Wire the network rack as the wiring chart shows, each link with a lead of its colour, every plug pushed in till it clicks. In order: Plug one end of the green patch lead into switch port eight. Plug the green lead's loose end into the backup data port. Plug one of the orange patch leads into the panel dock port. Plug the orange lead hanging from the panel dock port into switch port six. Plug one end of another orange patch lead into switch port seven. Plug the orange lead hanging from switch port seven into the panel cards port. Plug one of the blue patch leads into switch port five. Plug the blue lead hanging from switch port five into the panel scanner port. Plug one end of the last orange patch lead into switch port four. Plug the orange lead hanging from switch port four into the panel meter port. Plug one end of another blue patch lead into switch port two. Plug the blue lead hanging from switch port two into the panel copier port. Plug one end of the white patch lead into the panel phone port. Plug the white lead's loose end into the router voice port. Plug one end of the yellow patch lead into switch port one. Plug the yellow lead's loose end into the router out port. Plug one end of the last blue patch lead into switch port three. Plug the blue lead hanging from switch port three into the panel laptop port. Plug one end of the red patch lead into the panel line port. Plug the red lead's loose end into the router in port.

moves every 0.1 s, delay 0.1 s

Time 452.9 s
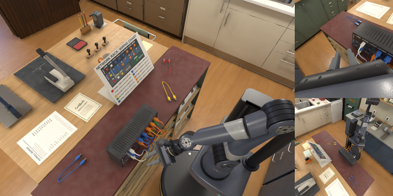C556 R503733323426565482466487593026e612642331

R501496503503496500500
R500500501501499500500
hold
R499500500
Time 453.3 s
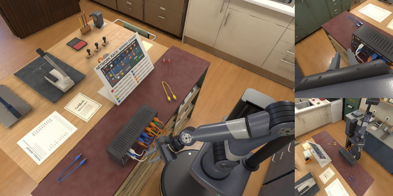C556 R504731324427566481461484591026e615643330

R499500500500500500503
R499498501501499500500
R500496502502497500500
R499493503503494500500
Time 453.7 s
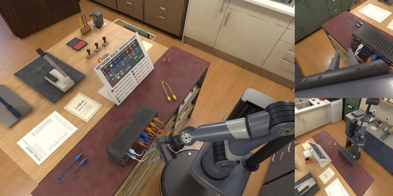C556 R504730325428566480460483590029e614643329

R498490505505491499500
R497489507507488499500
R497490509507486498500
R496493511507485497500
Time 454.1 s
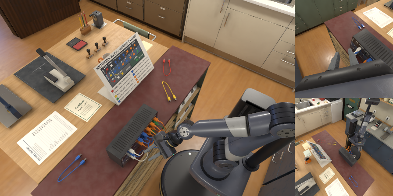C556 R503726327432569475447477581029e615643328

R495497512506486496500
R495501513506486494500
R494502514505485493500
R494503515505484494500
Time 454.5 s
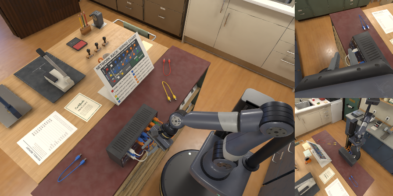C556 R501725332443576468429474566029e607642328

R495503515504484494500
R495503514503485494500
R495503513502485495500
R496502513502484495500
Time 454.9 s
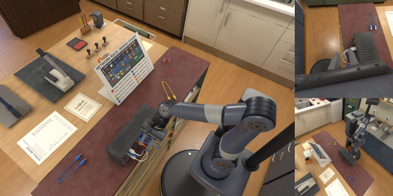C556 R499727339459582461414478546029e595641332

R496501513502484495500
R496501513502484495500
R496501513501484495500
R496501513501484495500
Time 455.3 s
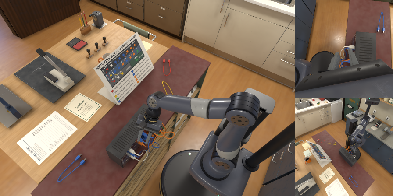C556 R497727345475586455404484523029e583642337

R497502512500483495500
R497502511500483495500
R496502512499484495500
R496501513499483495500
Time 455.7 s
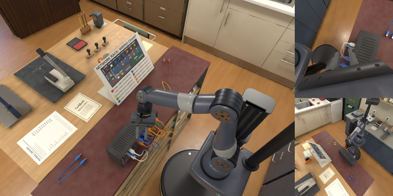C556 R496728350494587451400491498029e572645343

R497502513499484496500
R498501511499485496500
R499501510498487496500
R499500507499490497500
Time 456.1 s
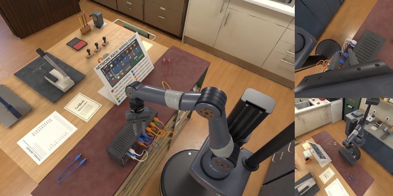C556 R494728356511586450403498475029e561650349

R500500504499494498500
R500499502499497499500
hold
hold
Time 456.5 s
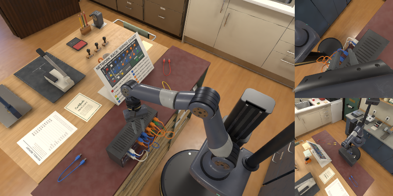C556 R494728358517585449406500467029e556653351

R501500499
hold
B496500500
B488500500
B478501500
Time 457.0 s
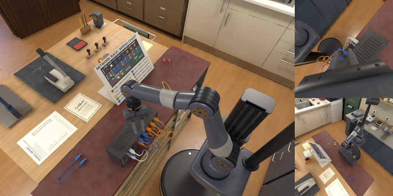C556 R494729358517585450406500467029e556653352

B468501500
B460502500
B451502499
B444502499
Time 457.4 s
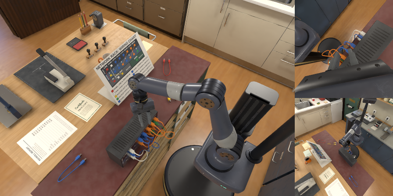C556 R503729370517585450406500467029e564653362

B440502500
B435502500
B432502499
B431503499
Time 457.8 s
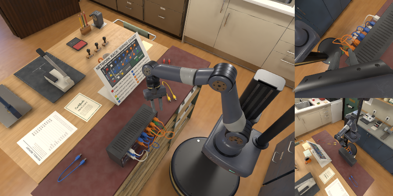C556 R520728392517585450406500467029e579653382

B430503500
B434502500
B438502499
B443502499
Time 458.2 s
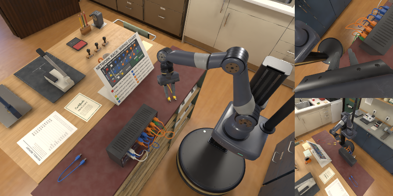C556 R538728415517585449405500467029e598653406

B448502500
B455502500
B463501500
B473501500
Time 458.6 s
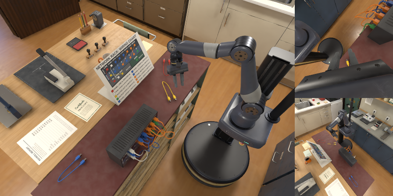C556 R551728433517584449405500468029e611653424

B482501500
hold
hold
hold
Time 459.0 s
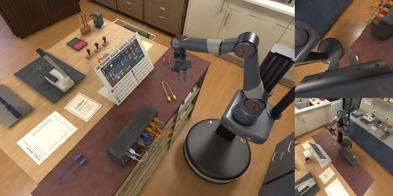C556 R555728438517585449405500468029e617653431

hold
hold
R500502500
R499506501499500500500
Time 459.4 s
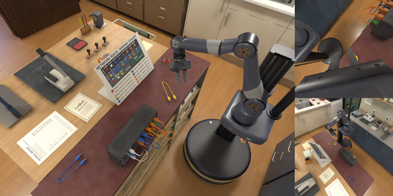C556 R555729437517585449405500468029e616653431

R498512503498500499500
R497518504497500499500
R496523506496500499500
R495526507496500499500
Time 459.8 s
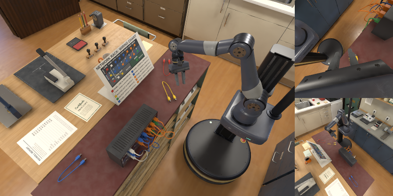C556 R553735439518582446405500467029e613655433

R493527507496500499500
R493527507497500500500
R495528507497500500500
R496528506497500500500
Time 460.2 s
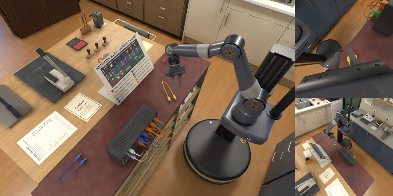C556 R551747442519579442406499467029e606662439

R496526506497500500500
R496524507497500500500
R497523505497500500500
R498522502498500499500
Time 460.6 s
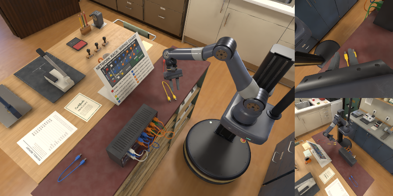C556 R549758445520576438406498467029e600669444

R500518500498500498500
R501515499
R501510498499500499500
R501505498
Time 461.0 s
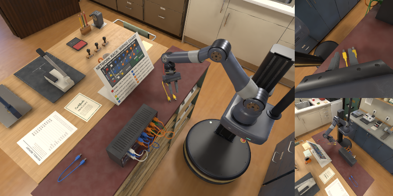C556 R548766445521574436406499467029e596675447

R501502499500500499500
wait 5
R501499499
hold
R501499499
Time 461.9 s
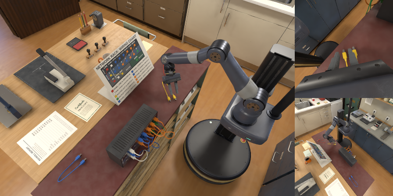C556 R548767445522573436406500467029e595676447

R501499499
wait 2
R501501499
R501503500
R502504500
R502504500
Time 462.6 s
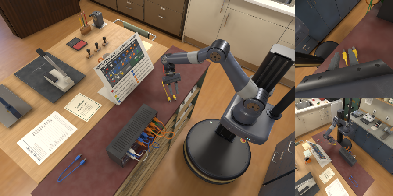C556 R549768445522573436406500467029e595676447

R502505500
R502505500
R502505500
R501505500
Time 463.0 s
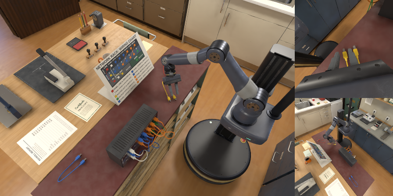C556 R549770445522573436406500467029e595677448

R501505500
R501505499
R502505499500501500500
R501505500
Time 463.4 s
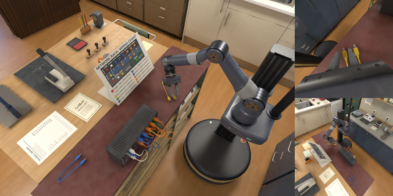C556 R550772445522573436405500467029e594678448

R501505500
R501505500
R501504500
R501504499
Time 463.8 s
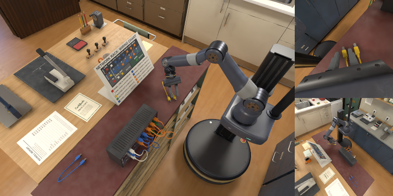C556 R550775445522573435405500468029e594679449

R501503499
R500503499
hold
hold
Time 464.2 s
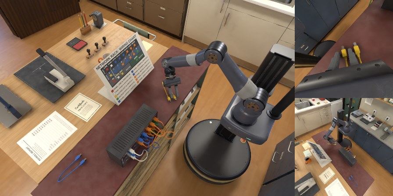C556 R550776445522573435405500468029e593680449

hold
R501500500500500500471
hold
hold
R501499499
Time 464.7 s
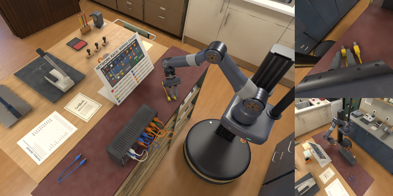C556 R550776445522573435405500468015e593680449

hold
hold
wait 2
R501497499
R501494498
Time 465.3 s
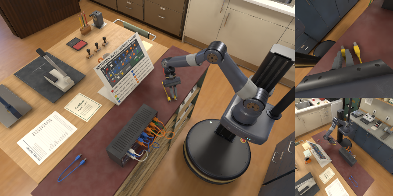C556 R550776445522573435405500468013e593680449

R501489499
R501485500
R501481501
R501478500500500501500
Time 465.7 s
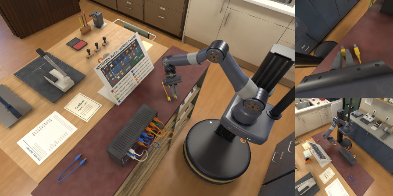C556 R550771445522573435405500468013e594678448

R500477499501502502500
R499478499502504504500
R498478499503507506500
R497480498504510508500
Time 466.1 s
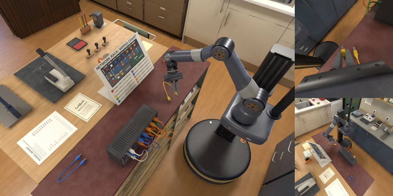C556 R549762445516575436404496472013e599671446

R497481497505511510500
R496481498505511510500
R496479499505512511500
R496479499505512511500
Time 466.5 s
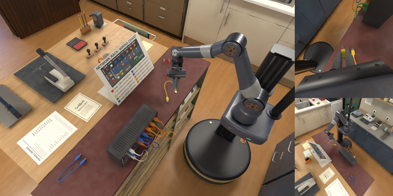C556 R548754445494580441402484488013e609661442

R497479499505512510500
R496480499505512510500
R497479500505512510500
R497479501505512510500
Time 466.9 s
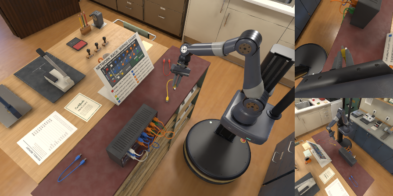C556 R546745445471582450405469504013e620652435

R496478501505512510500
R495477501505511510500
R495478500505511510500
R495477500505512511500
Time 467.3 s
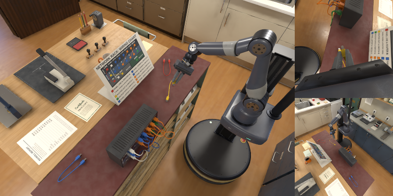C556 R544735445452579462412455517013e631646428

R496477500505512511500
R496477500505511511500
R496477500504511511500
R496475499504511511500
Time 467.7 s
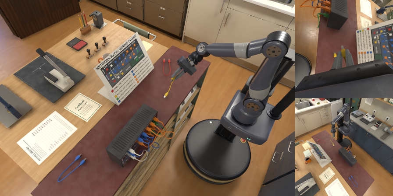C556 R542726445434572478425440527013e642643420

R497474498504511511500
R497475497504511511500
R497473497503512512500
R498472499502512512500
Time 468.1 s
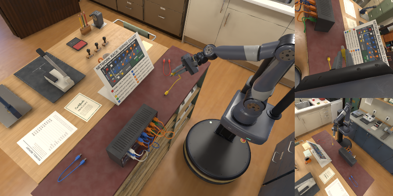C556 R541715445421560494442427535013e652641413

R498474500502510511500
R498477499502508509500
R498484499501506507500
R498491499501504504500
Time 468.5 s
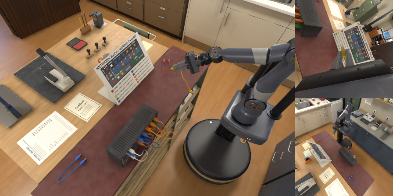C556 R540704444413548507459418540013e661641409

R499496500500502502500
hold
R500500500
hold
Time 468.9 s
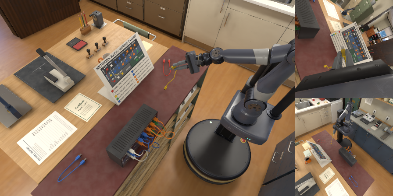C556 R540703444411545510462417541013e662641408

hold
hold
hold
R499500500
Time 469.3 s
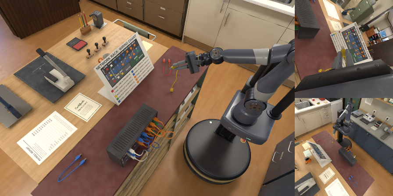C556 R540703444411545510462417541013e662641408

hold
hold
hold
hold
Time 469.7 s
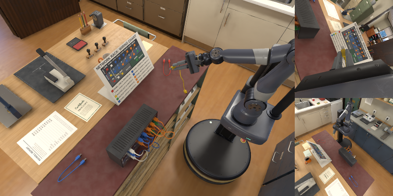C556 R539703444411545510462417541013e662641408

hold
hold
hold
hold
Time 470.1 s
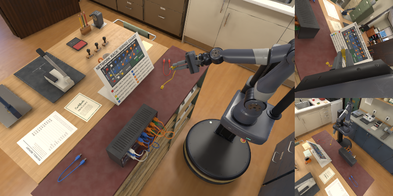C556 R539703444411545510462417541013e662641408

hold
hold
hold
hold
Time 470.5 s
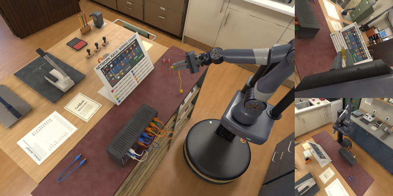C556 R539703444411545510462417541013e662641408

hold
hold
hold
hold
